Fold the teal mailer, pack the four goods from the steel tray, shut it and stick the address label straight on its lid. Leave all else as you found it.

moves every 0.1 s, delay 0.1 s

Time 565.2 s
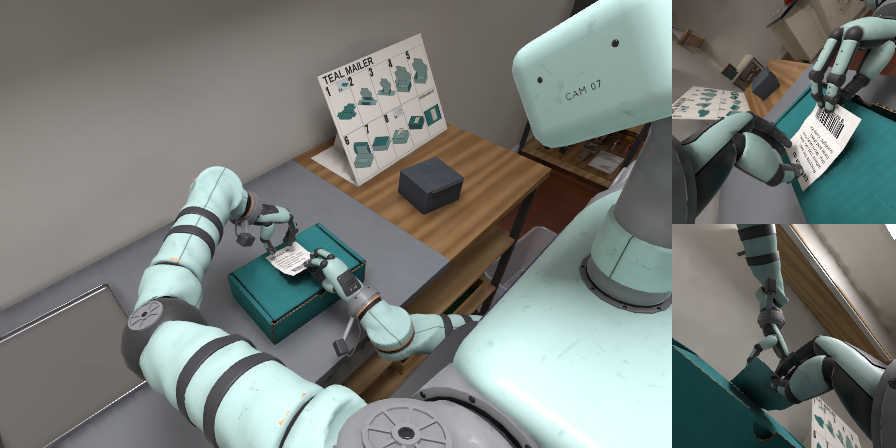C543 R487653385435539566475408530000t513533603i518541604m503540603e595663356 L471654398503600499425501434024t513479604i517442605m504443606e453604313

L501498499
hold
Rm501492495
L502499499
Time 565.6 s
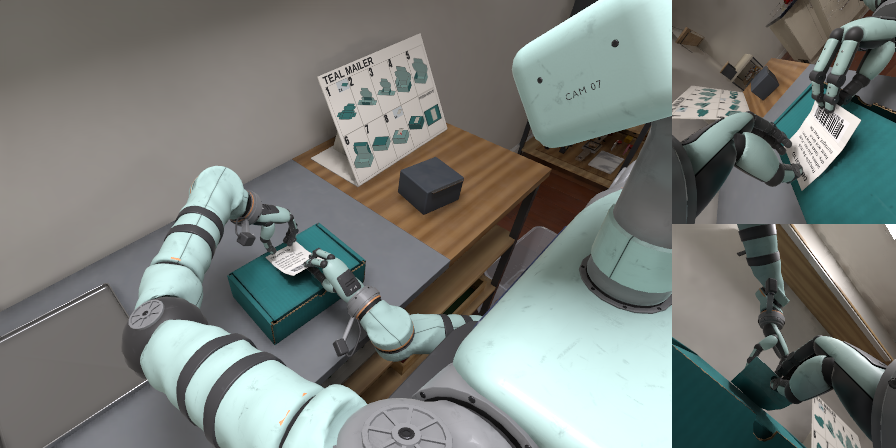C543 R487653385435539566475408530000t513533603i518541604m503540603e595663356 L471654398503600499425501434024t513479604i517442605m504443606e453604313

R501499500501499500500 L502500500
Rm502491494 L503501500
R502499499501499499500 L504501500
R502498499501498499500 L504500500
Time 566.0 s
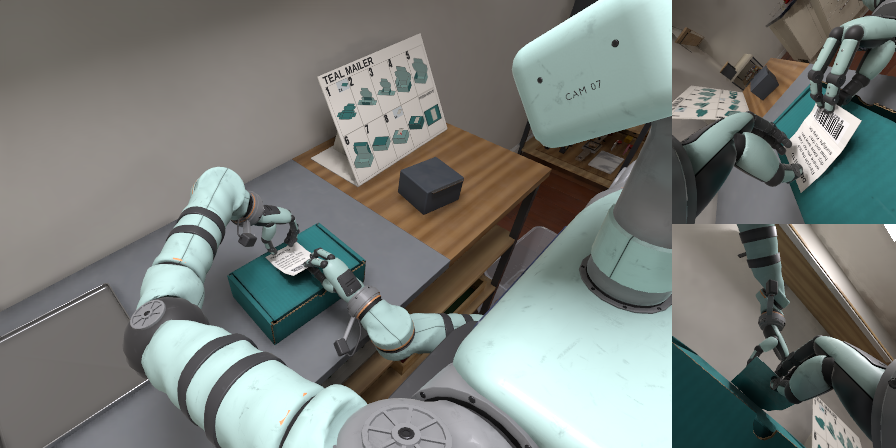C543 R487653385435538565474408528000t513533603i518541604m504540603e596663357 L472655398503600499425501434024t513479604i517442605m504443606e454604314

Rm500492496 L503500500
R501499500500499500500 L503501500
R502499499500499499500m499493496 L503501500
R502498499501499499500 L503500500
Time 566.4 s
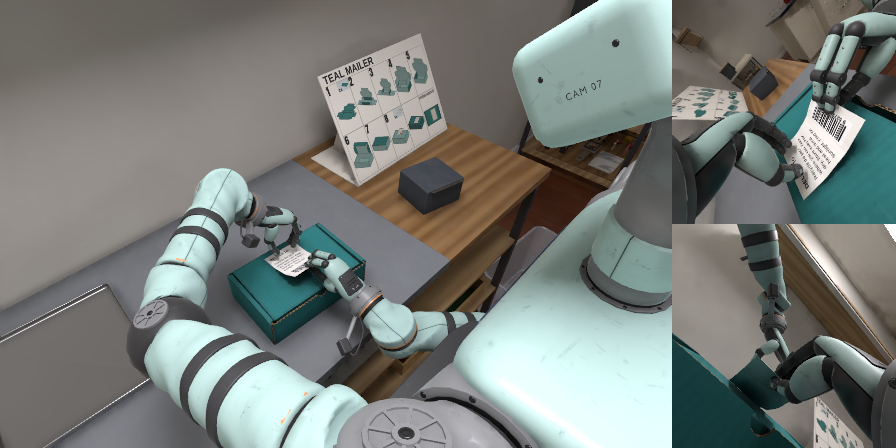C543 R487653385434539564473408528000t514533603i518541604m505540604e597663358 L473656398503600499425501434024t513479604i517442605m504443606e454605314

R502498500501499500500 L503500499
L502500499
R501499499
Rm500492495
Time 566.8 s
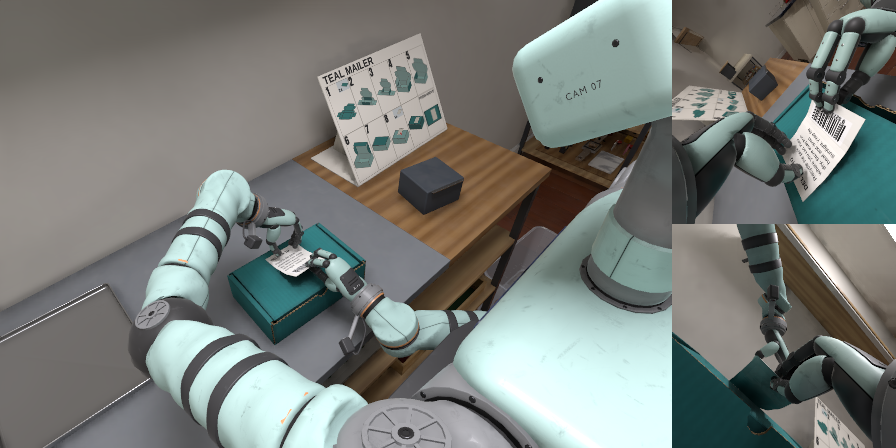C543 R487653385433538564472408527000t513533603i518541604m504540604e598663359 L473657399503600499425501434024t513479604i517442605m504443606e454605314

hold
hold
Rm498494496 L501500499
R500499500 L501501499
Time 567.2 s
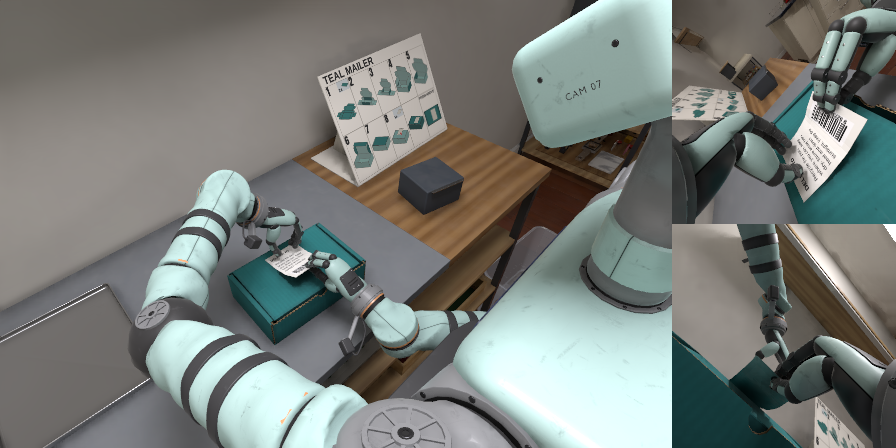C543 R487653385433538564472408527000t514533603i518540604m506540604e598663359 L473657398503600499425501434024t513479604i517442605m504443606e454605314

R500499501 L502501498
R500498501500501499500m500492495 L502501498
R499498500 L502502498
R499499500501501500500 L502502499
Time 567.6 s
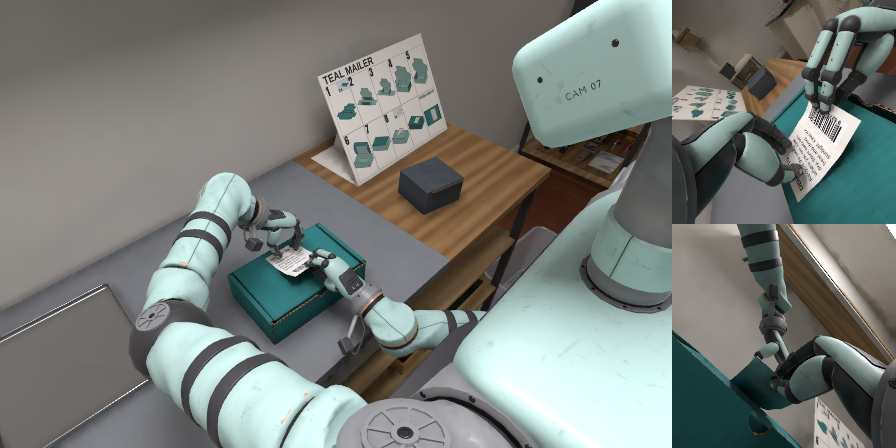C543 R487653385434539564472408527000t513533603i518540604m505540604e597663358 L474658398503600499425501434024t513479604i517442605m504443606e454606314

L502502499
L502502498
L501502498
L501501498
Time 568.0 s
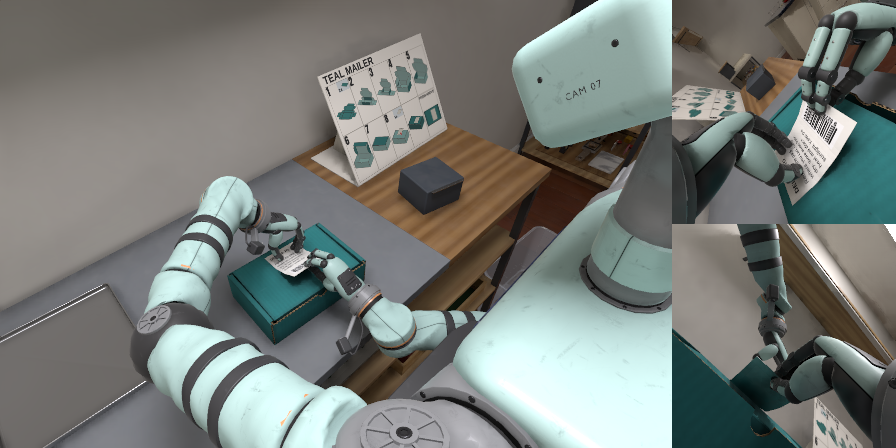C543 R487653385434538565472408526000t513533603i518540604m505540604e597663358 L474660398503600499425501434024t513479604i517442605m504443606e455607313

L501500499e500498501
hold
hold
hold
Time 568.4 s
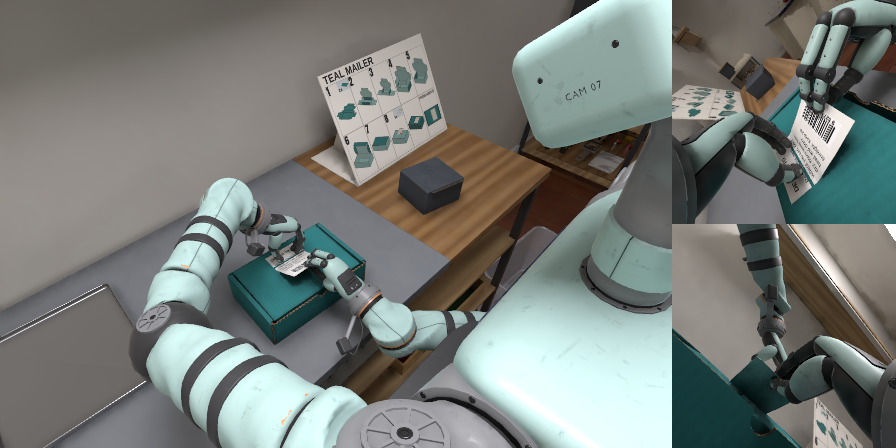C543 R487653385434538565472408526000t513533603i518540604m505540604e597663358 L474660398503600499425501434024t513479604i517442605m504443605e454607313

L501499499
Rt503519492 L501501499m500499500
L501502499
L501503499
hold
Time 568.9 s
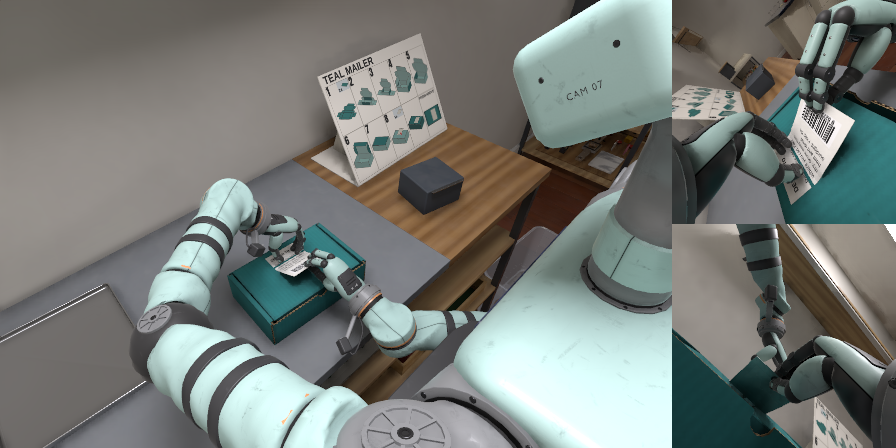C543 R487653385434538565472408526000t514533603i518541604m505540604e596663358 L474660398503600499425501434024t513480604i517442605m504443605e455607314

hold
Lt500499501
L500503499i501500500
Lm499498501
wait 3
Rt501510496i499493496m499496497 L501503499
Rt501500500i500499500m500499500 Lt500500499m500498501
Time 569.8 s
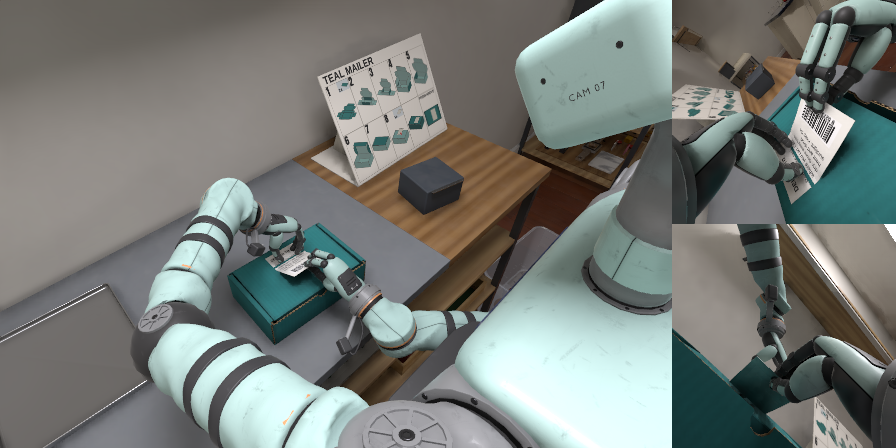C543 R487653385434538565472408526000t514533603i518541604m505540604e596663358 L474660398502600499425501434024t513479605i518442605m503442605e455607314

Rt500499500i500501500m500501500
Rt500498500i500501500m500502500 Lm501498501
Rt500498500i500502500m501502500
Rt500497500i500503500m501503500 Lt499500500
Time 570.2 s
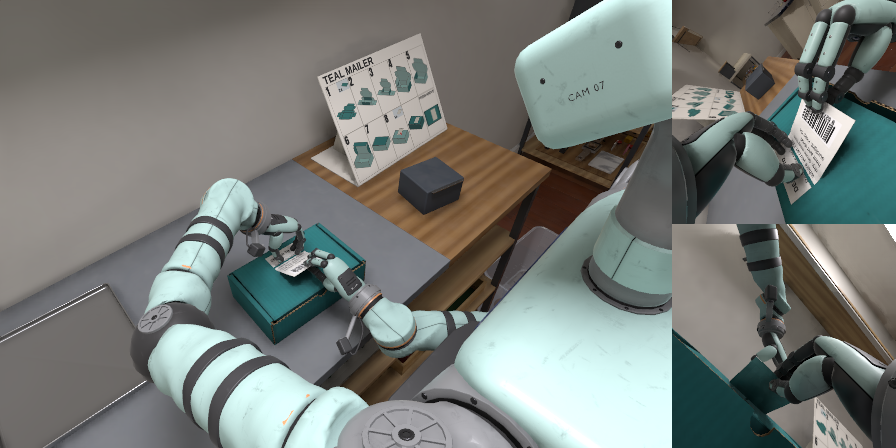C543 R487653385434538565472408526000t514531603i517542604m505542604e596663358 L474660398502600499425501434024t513479604i518442605m503443605e455607314

Rt500494501i500508501m500508501 Li499500500
Rt499493501i500508501m499508501 Lm500498502
Rt499493501m499507501
Rt499494501i500504501m498504501
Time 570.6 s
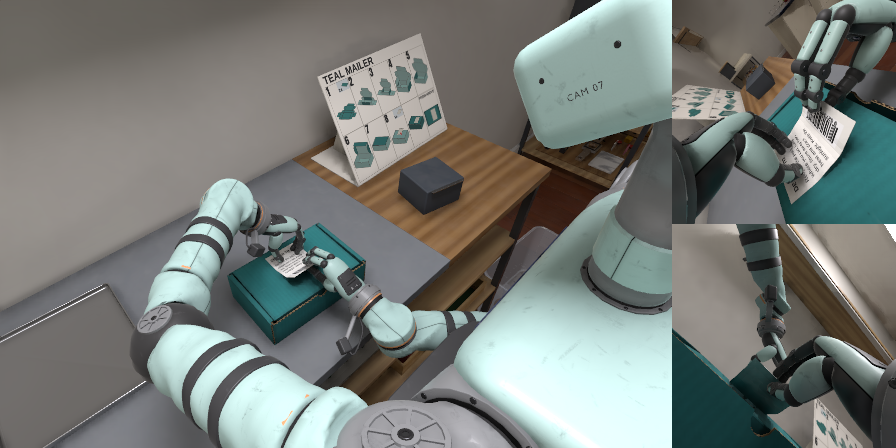C543 R487653385434538565472408526012t513525604i518550605m505550605e596663358 L474660398503600499425501434024t513479604i517442605m503443605e455607314

Ri500502500
Rm499501500 Lt499500501m501497502
R501498499t499499500
R503497498
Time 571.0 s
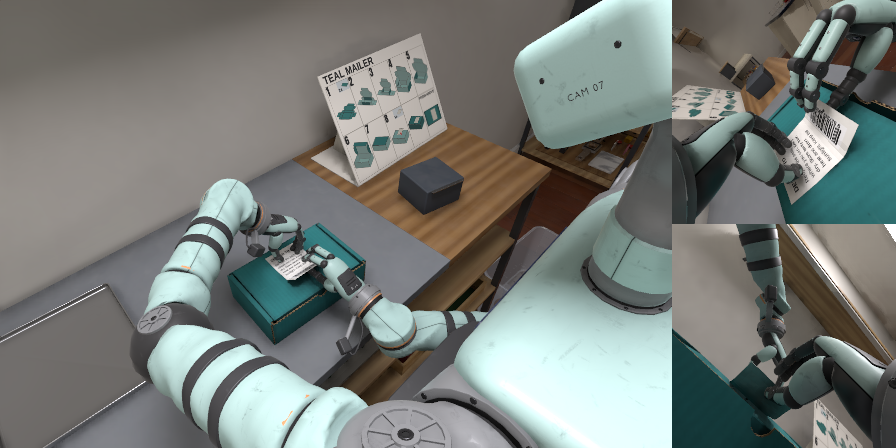C543 R487653385434538565472408526019t513521605i518552605m504552605e596663358 L474660398503600500425502434024t513479605i517442605m504443605e454607313

R504497497t499501500 Lt499500500
R504496497 Lm500497502
R505495495t498502499
R506495494t499504499 Lm500496502
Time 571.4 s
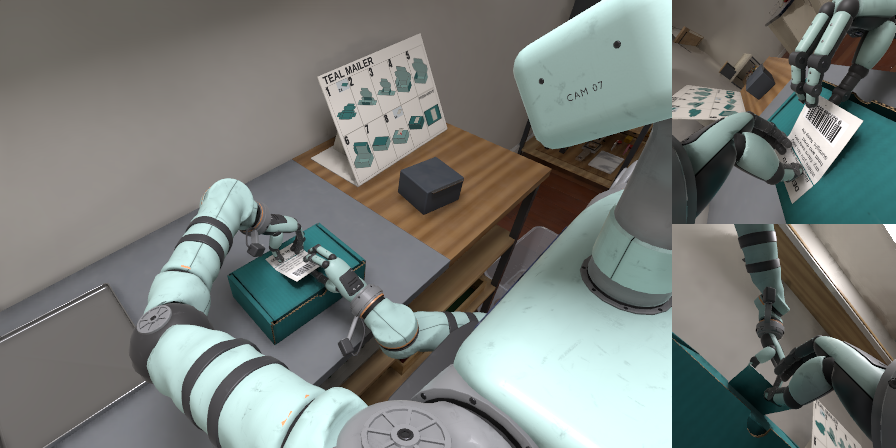C543 R488652384435538565472408526020t513520605i518552605m504552605e598663357 L474660398503600499425502434023t513479605i517442605m504443605e454607313

R506495493t499505499 Lm499496502
R506494492t500505499
R506494491t501506499 L500502499m499496501
R506495491 Lt499501500m499496501
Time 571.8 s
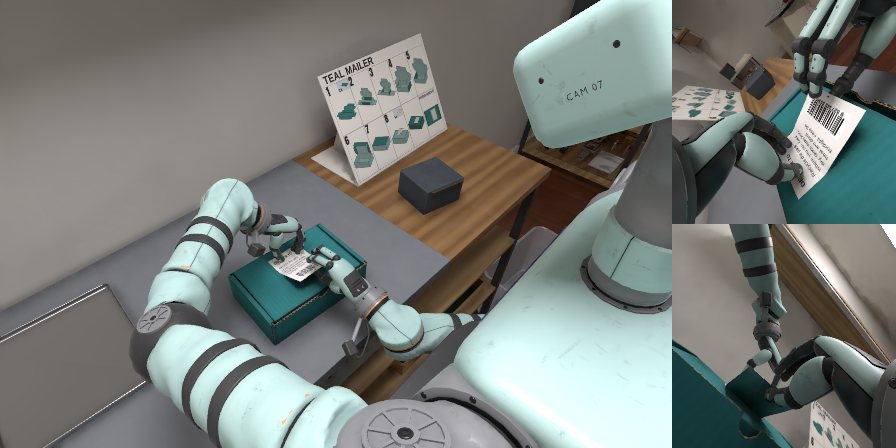C543 R490651382435538565472408526019t511521605i518552605m504553605e599663356 L475660398503600499425502434023t513479605i517442605m504443606e454607313

R507495492t501506499 L500503499
R507495493
R507495493 Lm500499500
R506494493
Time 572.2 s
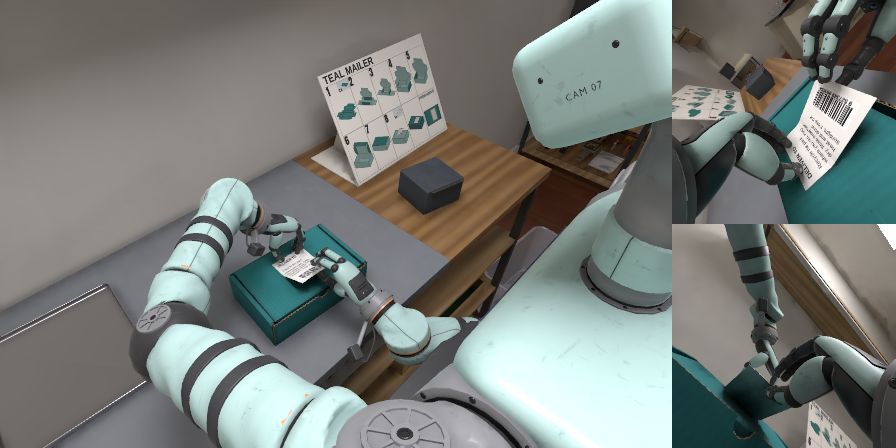C543 R492650379434538565472408526016t513524605i518552605m504553605e602663354 L474660398503600499425501434025t513478604i517442605m503440606e454607314

R506495494 Li501500500m500501500
R505496494t501503499 Lm500502500
R504497495
R503497496t501500499 L500503499t501500500m500502500
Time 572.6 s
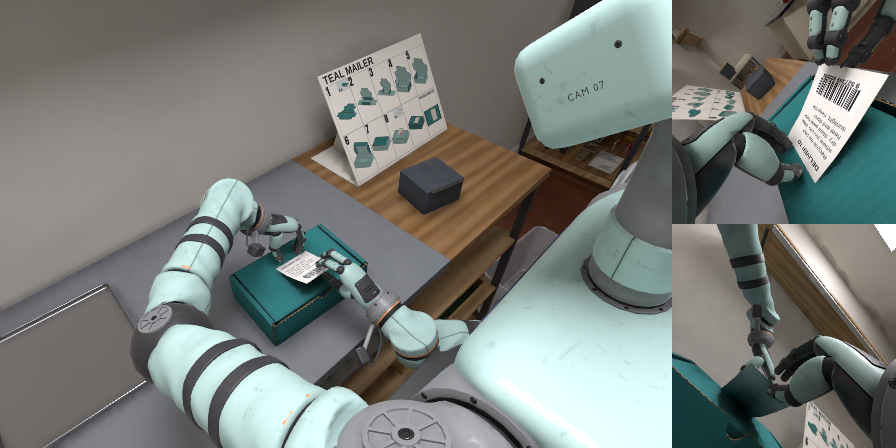C543 R494648377434538565472408526013t513527604i518552605m504553605e603663353 L475660398503600499425502434025t512479605i518443605m503441605e455607314

R502497497t500499500
R501498498t500498500 Lm500502500
Rt500498501
Rt500497501 Lt501499500m500503500
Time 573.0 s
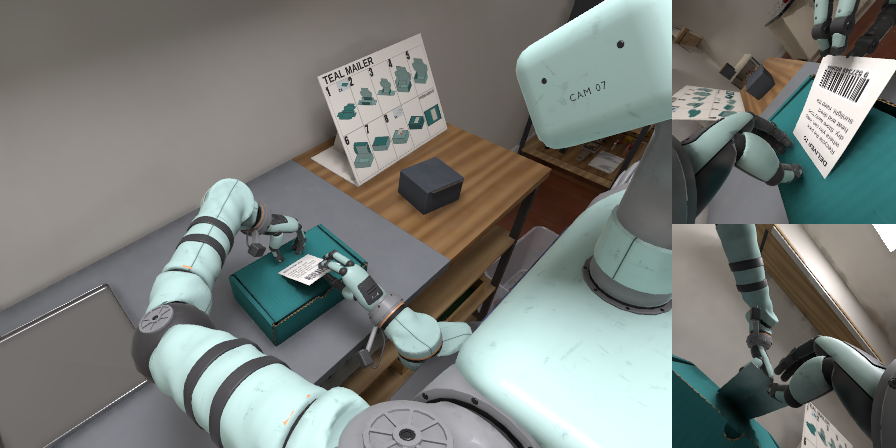C543 R495647376434538565472408526013t513526603i518552605m504553605e604663352 L475660398503600499425502434025t512480605i518443605m503441605e455607314

hold
hold
Rt500499500
R499499499
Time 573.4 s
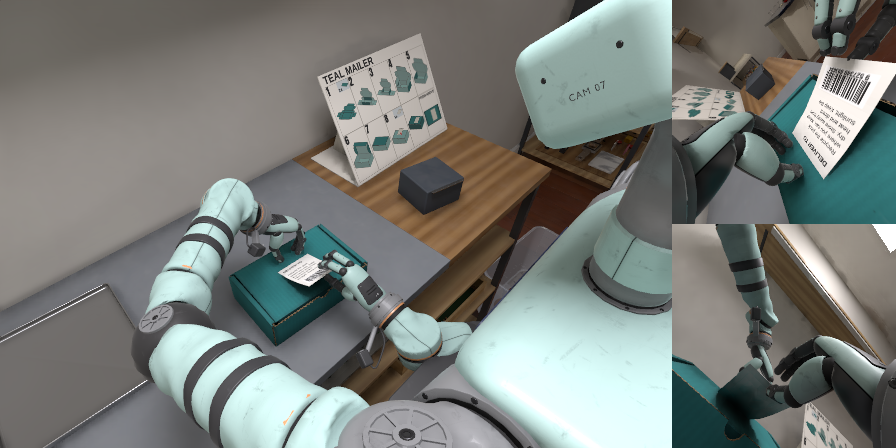C543 R495647376434538565472408526015t513524604i518552605m504553605e604663352 L474660398503600499425501434024t512479605i518443605m503443605e455607314

hold
R500499500
hold
hold
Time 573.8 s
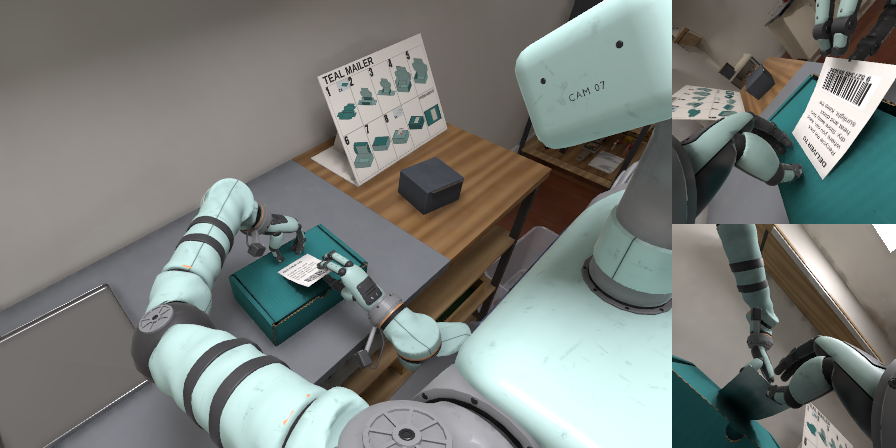C543 R495647376434538565472408526016t513524604i518552605m504553605e603663352 L474660398503600499425501434024t512479605i518443605m503443605e455607314

R500500500t500499500i500498500m500497500 Lt501499500m501501501
R500501500i500496500m500495500
R500501500i500496500m500495500
R500501500i500495500m500495500 L500503498m500501501
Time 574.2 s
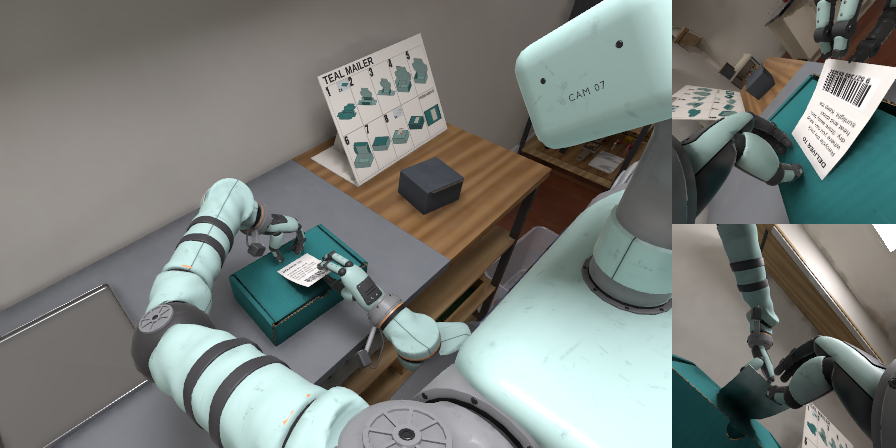C543 R494648376434538565472408526014t513523604i518550605m504549605e603663352 L474660398503600499425501434024t513479605i518443605m504443605e455607314

R500501500t500501500i500495500m500495500
Ri500495500m500495500
Ri500496500m500498500
Rt500507499i500497499m500499499 Lm500500501
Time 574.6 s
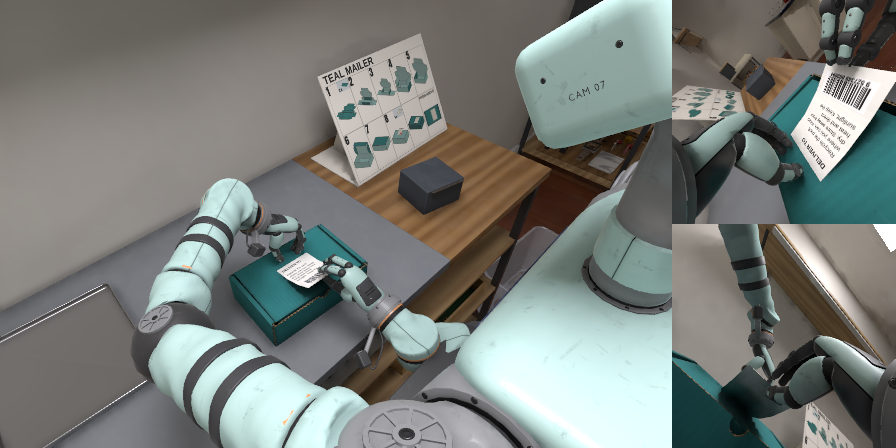C543 R494649376434538565472408526008t513523604i518545606m504543605e603663353 L474660398503600500425502434024t513479605i518443605m504443605e455607314

Rt501516495i499492495m500497497 Lt500498499
Rt502524491i499487493m500494496
Rt503520491i499489494
Rt503519492i500487494m501493497 Lt500501500
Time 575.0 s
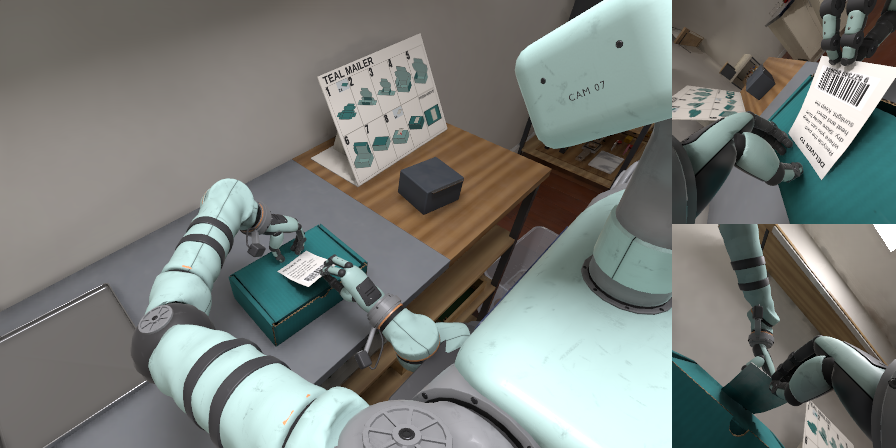C543 R494649376434538565472408526000t513532602i516541603m503541603e603663353 L474660398503600500425502434022t513477604i518443605m504443605e455607314

Ri500486493m501493497 Lm499499501
Rt502519492i499486493
Rt502520491i499485493m500493497
Rm500493497
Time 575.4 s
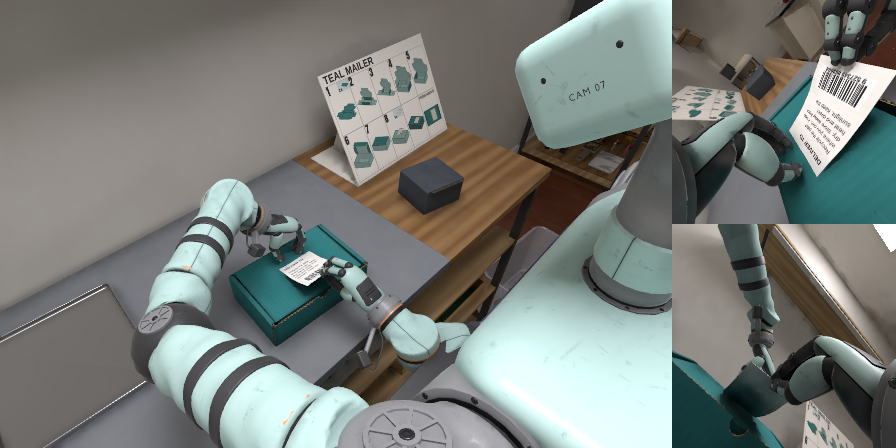C543 R494649376434538565472408526000t513532603i517539604m505540604e603663353 L475660398503600500425502434023t513478604i518443605m503443605e455607313

Lm500499501
R499498500
R499496501m498493496 Lm500498501
R499494501i499491495m498493496 L498498499
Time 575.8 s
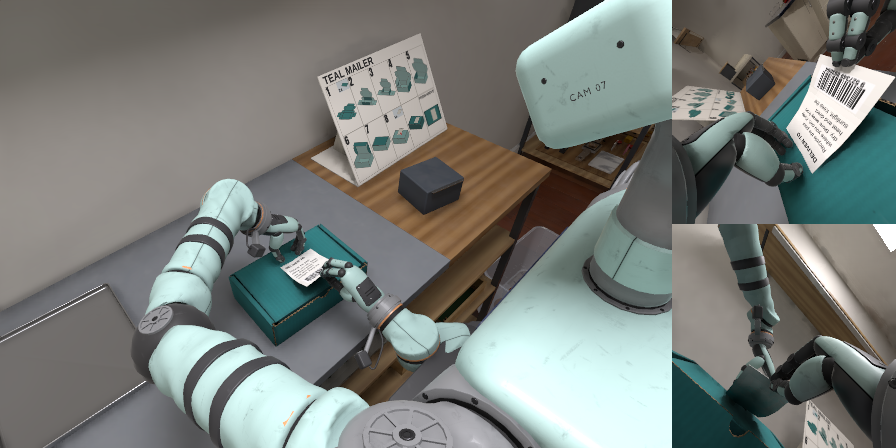C543 R494648376434538565472408526000t512532603i517535602m506539604e603663353 L475660398503600500425502434023t513478604i518443605m503443605e455607314

R499494501 L497493498m500498501
R499494501t504521490m498491495 L496489498
R499493501 L496487498m500501499
R499492502t505521491i499490495 L495488497
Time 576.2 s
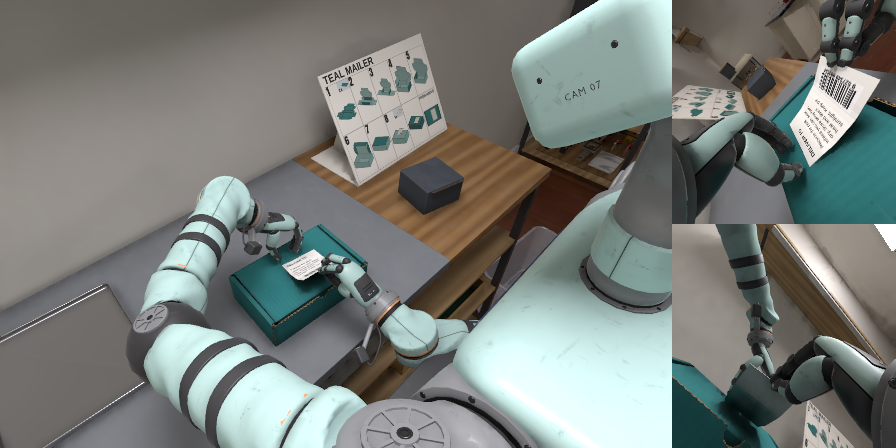C543 R493646377435539565472408526000t512534602i517536603m505540604e602663353 L473658397503600499425501434024t513478604i518443605m503441606e453605313

R499493502i499488494 L494489495501500499500
R499494503 L492489494502500499500
R498493503t503520491m500493497 L490490492
R497493503i499488493 L487491491501500499500
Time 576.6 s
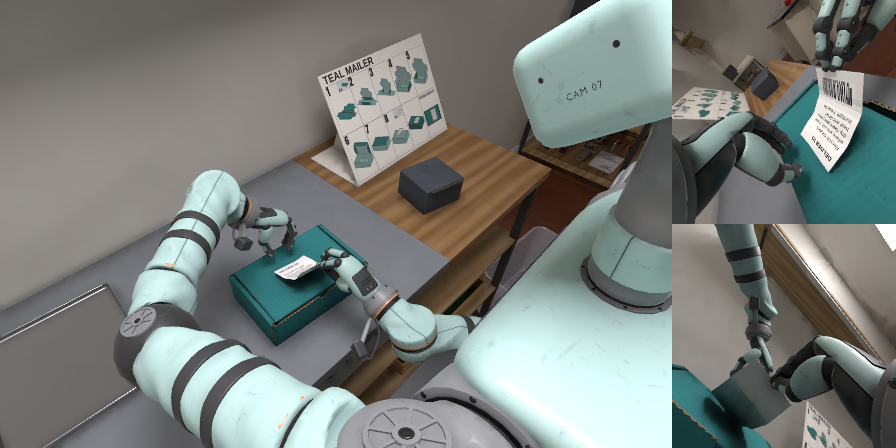C543 R492644379434538565472408526000t512536602i517536603m504537603e601663353 L469653395503600501425503434023t513478604i518443605m503442605e451604310

R497493502t504519490i499488493 L487492490502500499500
R497493502m500493496 L487492489502500499500
R497492502 L488493488
R497493503 L488495489501500499500
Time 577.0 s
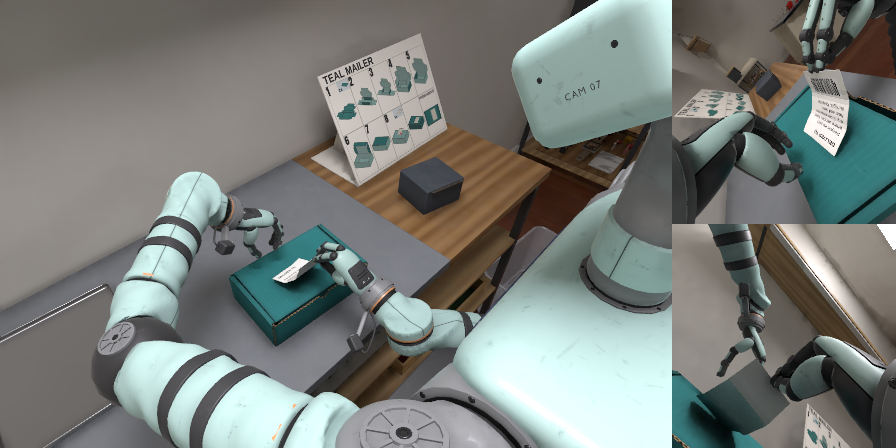C543 R491641380435538565472408526000t512537602i517535603m504537604e598663353 L463650391505600503425506434023t513478604i518443605m503442605e448603304

R497494504 L488496489502500499500
R498495504 L490496489
R498497503 L490496489501500499500
R497498503 L491497489
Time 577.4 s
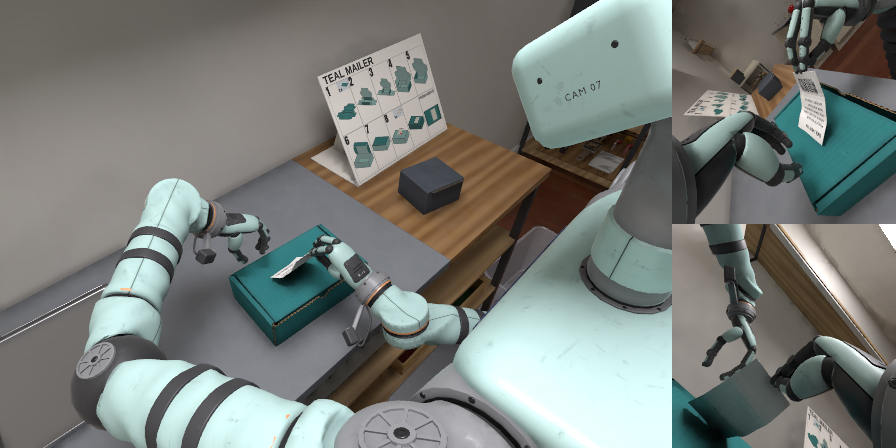C543 R489639382434538565472408526000t511537602i517535603m504537604e596663354 L458649386506600505425508434023t513478604i518443605m503442605e445604299

R497498504 L490497488501500499500
R497498504 L491497488
R497498504 L491498489500500499500
R498498504 L493498490501500499500
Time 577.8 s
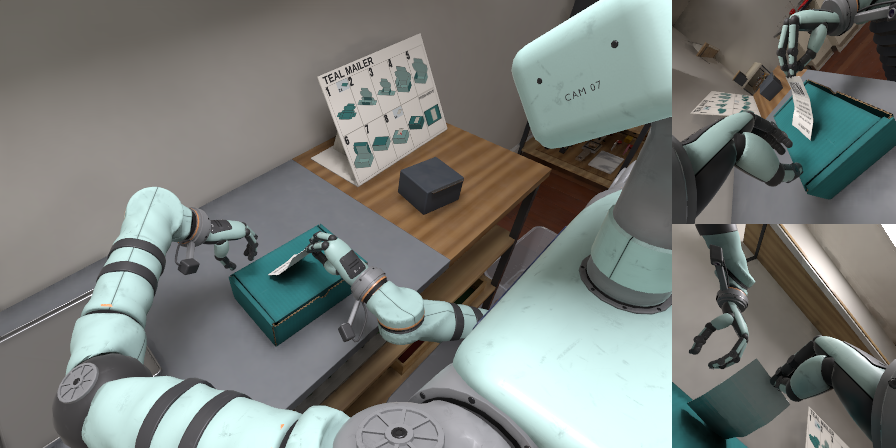C543 R487639383434538565472408526000t511537602i517535603m504537604e595663355 L453648381508599507426510434023t513478604i518443605m503442605e443604294

R498498504e496499507 L494498491501500499500e497498493
R498498504 L498498495500500499500
R498499503 L500499498
R500499502
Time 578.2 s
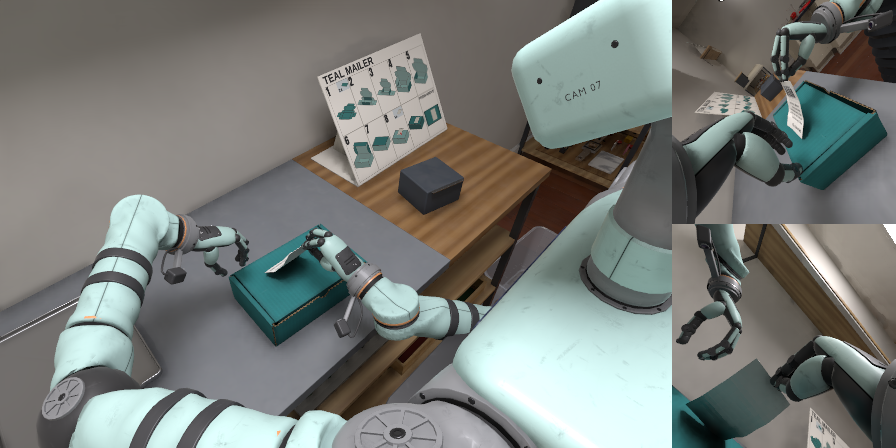C543 R485639385434538565472408526000t511537602i517535603m504537604e593663357 L451648379509599508426512434023t513478604i518443605m503442605e443603292

hold
hold
hold
hold
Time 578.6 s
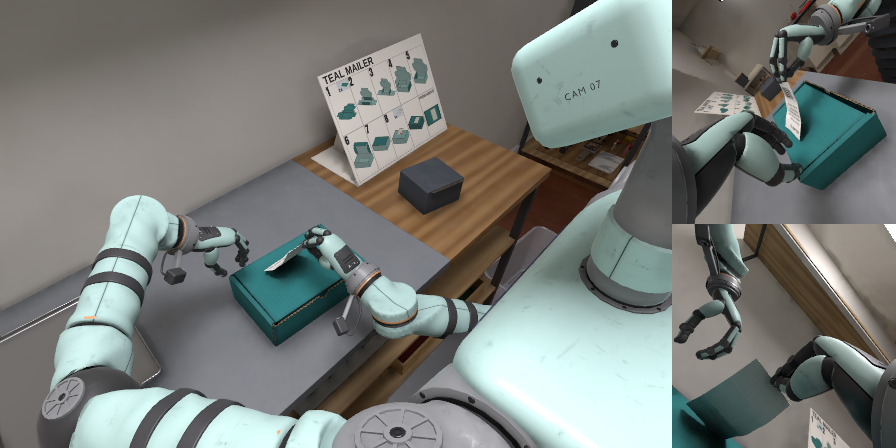C543 R485639385434538565472408526000t511537602i517535603m504537604e593663357 L451648378509599507426512434023t513478604i518443605m503442605e443603292

hold
R502499500
hold
hold
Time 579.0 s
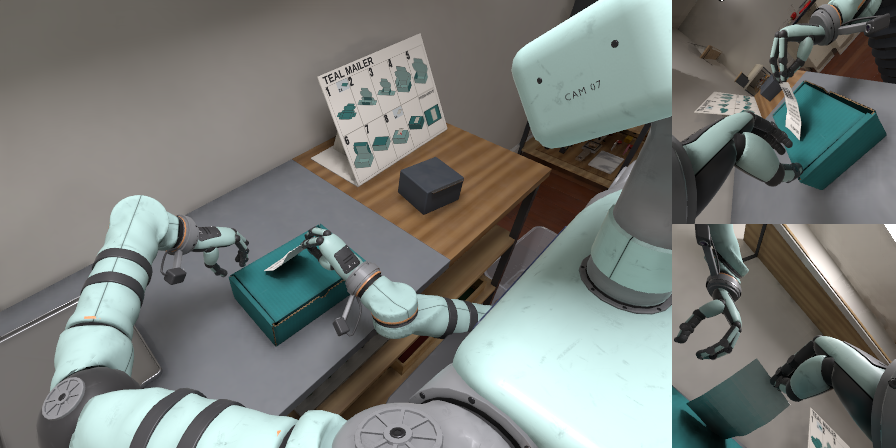C543 R485639386434538565472408526000t511537602i517535603m504537604e593663357 L451648378509599507426512434023t513478604i518443605m503442605e443603292

hold
Rt498484502
Rt497479503
Rt497478503
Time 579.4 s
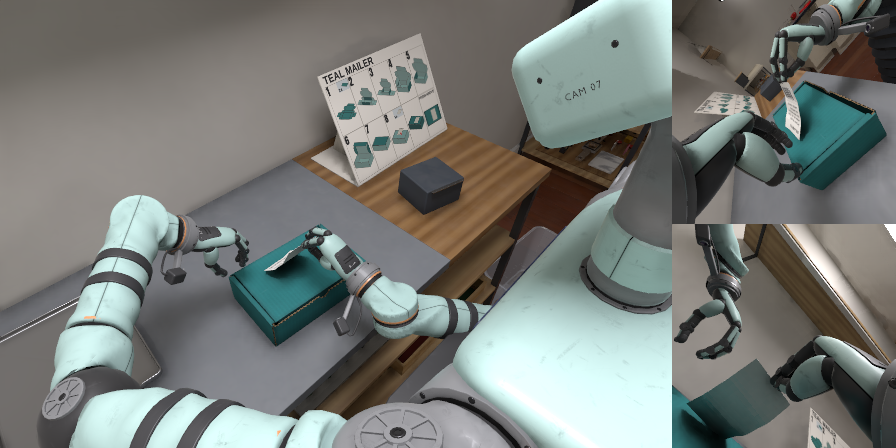C543 R485639386434538565472408526000t510531603i517532601m504534603e593663357 L451648378509599507426512434023t513478604i518443605m503442605e443603292

Rt497478501
Rt498483499
Rt499483498
Rt501488499
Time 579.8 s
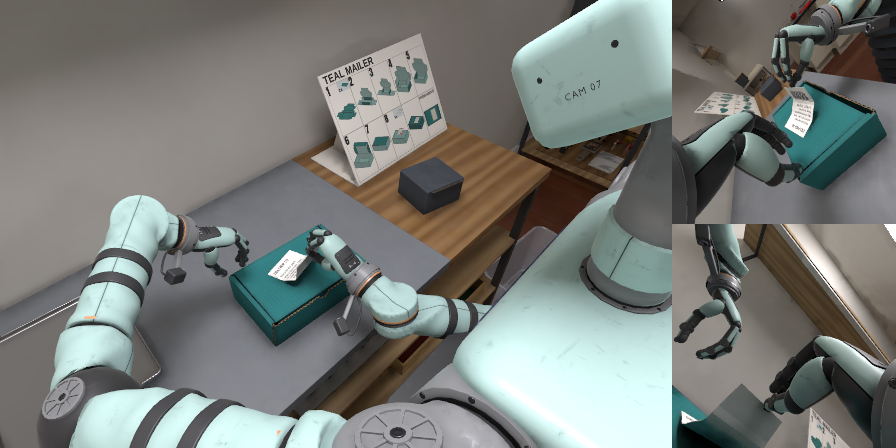C543 R485639386434538565472408526008t507506605i516524596m504530600e593663357 L451648378509599507426512434023t513478604i518443605m503442605e443603292

Rt503491499
Rt499493499
Rt498496499
Rt497502500
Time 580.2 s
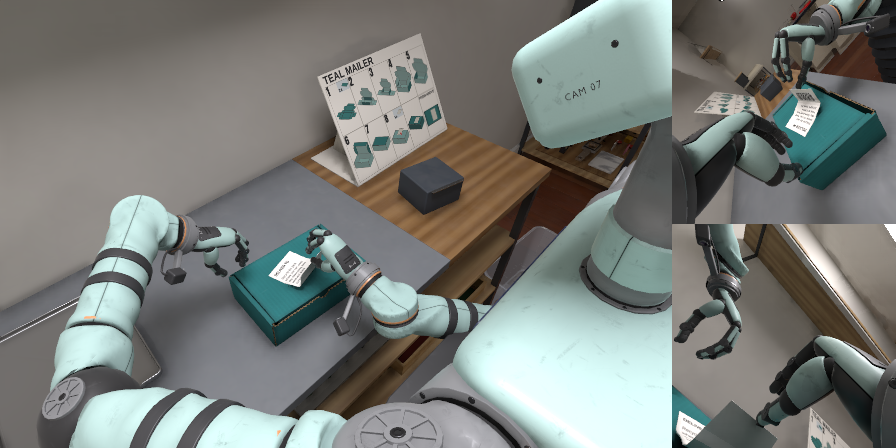C543 R485639386434538565472408526020t508495603i516524596m504530600e593663357 L451648378509599507426512434023t513478604i518443605m503442605e443603292

Rt499504501
Rt499504501
hold
hold
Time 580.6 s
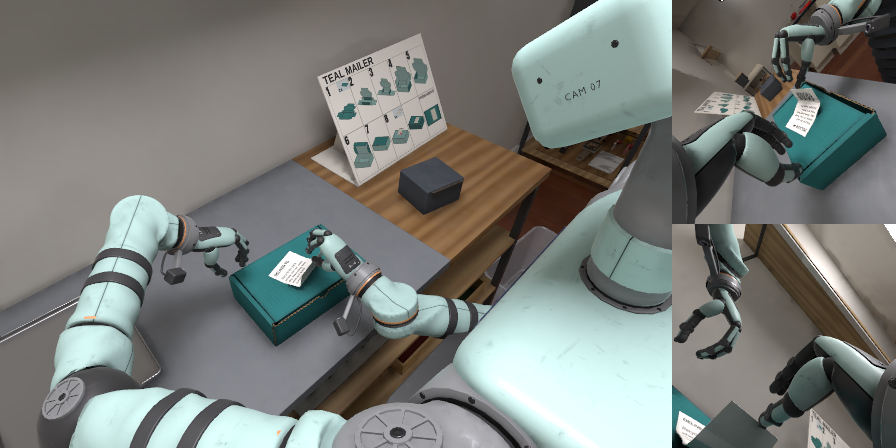C543 R485639386434538565472408526017t506498604i516524596m504530600e593663357 L451648378509599507426512434023t513478604i518443605m503442605e443603292

Rt500501500
Lt503499501i500496501
Lt523488498i501480500m500488503
Lt539472488i502460493m500467503
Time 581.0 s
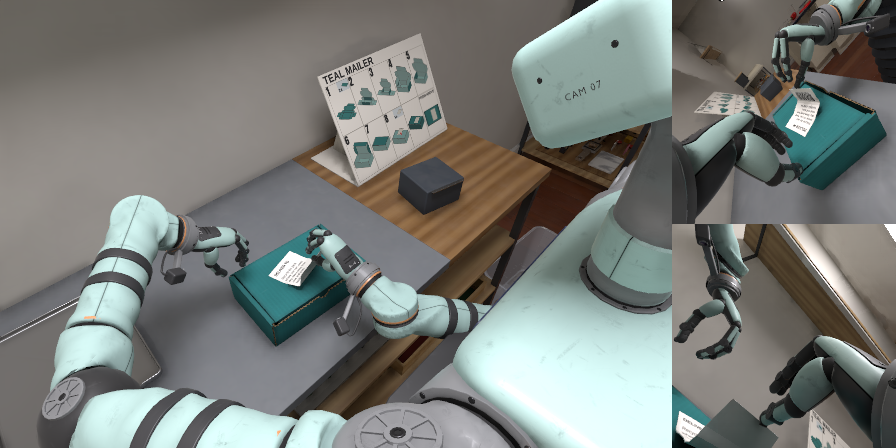C543 R485639386434538565472408526015t506499604i516524596m504530600e593663357 L451648378509599507426512434024t515478604i518440606m503442605e443603292

L501498500t539456474i503449481m500442490
Lt518450464i503460479m501445480
Lt497458467i502479486m501463479
Lt492476480i501492493
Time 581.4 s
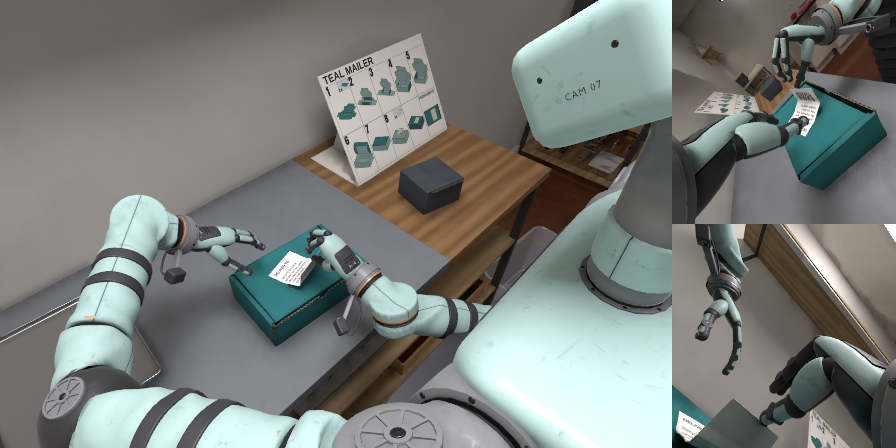C543 R485639386434538565472408526015t506499604i516524596m504530600e593663357 L451648379509599507426512434034t559431576i522387589m503382596e443603292

Lt494490491i501495495m500494494
Lt494496498i500496495m500498497
L502499496t494498501
L502500491501499500500t496498501
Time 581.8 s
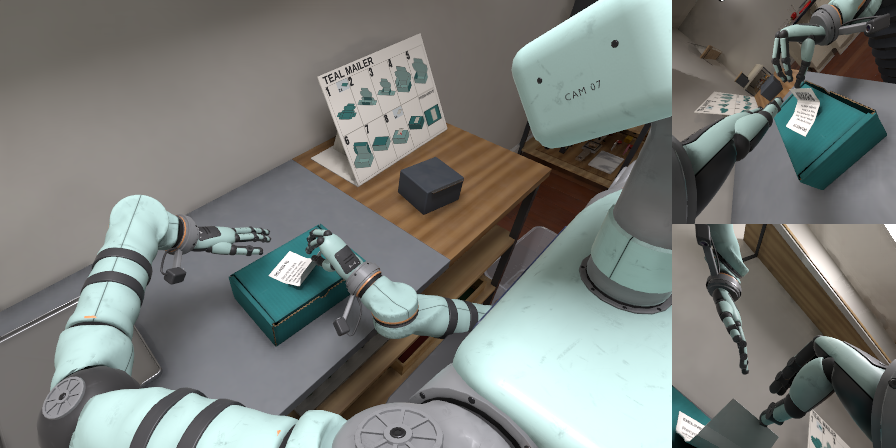C543 R485639386434538565472408526015t506499604i516524596m504530600e593663357 L451648378509599507426512434025t550414562i522381582m504372586e442603291

L502501486501498499500t498499500i500499500
L502502484501498499500i500500501
L502503483501498498500t499499499i500500501
L503503483501498498500t501500500
